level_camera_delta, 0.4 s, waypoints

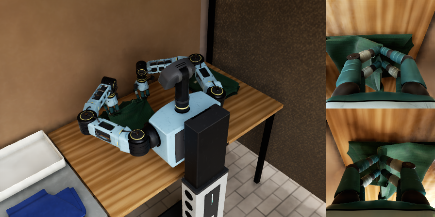R -186 1225 1608, -9 99 11, 62 15 -77, 0, tips 19 -10 129, 19 6 127, -19 8 128, -19 -8 128. L -354 1225 1473, -9 99 11, -62 -15 77, 0, tips 18 6 127, 19 -7 129, -19 -5 127, -19 8 129. Base. Camera 1364, -3 64 77, 100 4 0

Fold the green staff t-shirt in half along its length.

R480530530501500501500t500523487i500470478m500467477r500532477 L480530530501500501500t501482489i500532476m500529479r500466474 B500500500
